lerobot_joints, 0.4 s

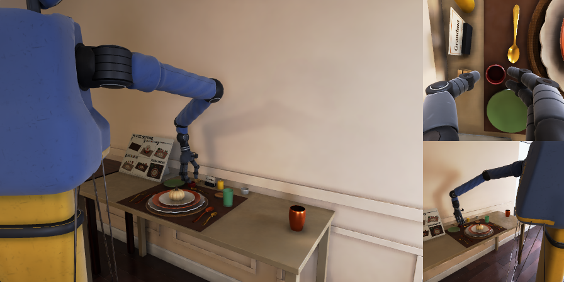R joints 79 42 -110 75 -70 -8 -17, 809 -473 59, -5 -19 -98, -78 62 -8, 55, tips 0 -40 176, 15 38 178, -15 38 178. Torso joints 869. Base. Camera -981 -546 676, 98 -3 -21, -3 -100 0
{"j1.pos": 79.4, "j2.pos": 42.4, "j3.pos": -110.4, "j4.pos": 74.5, "j5.pos": -69.9, "j6.pos": -8.3, "j7.pos": -17.1, "grip.pos": 36, "thumb_x.pos": 0.0, "thumb_y.pos": -39.8, "thumb_z.pos": 176.3, "index_x.pos": 15.2, "index_y.pos": 37.9, "index_z.pos": 177.9, "middle_x.pos": -15.2, "middle_y.pos": 38.4, "middle_z.pos": 178.0, "t1.pos": 868.7, "forward.pos": 0.0, "left.pos": 0.0, "turn_left.pos": 0.0}

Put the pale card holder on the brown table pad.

{"j1.pos": 77.8, "j2.pos": 45.2, "j3.pos": -106.4, "j4.pos": 76.5, "j5.pos": -67.8, "j6.pos": -11.3, "j7.pos": -2.5, "grip.pos": 38, "thumb_x.pos": 0.0, "thumb_y.pos": -41.1, "thumb_z.pos": 176.3, "index_x.pos": 15.2, "index_y.pos": 39.5, "index_z.pos": 177.9, "middle_x.pos": -15.2, "middle_y.pos": 40.1, "middle_z.pos": 177.9, "t1.pos": 868.6, "forward.pos": 0.0, "left.pos": 0.1, "turn_left.pos": 0.0}
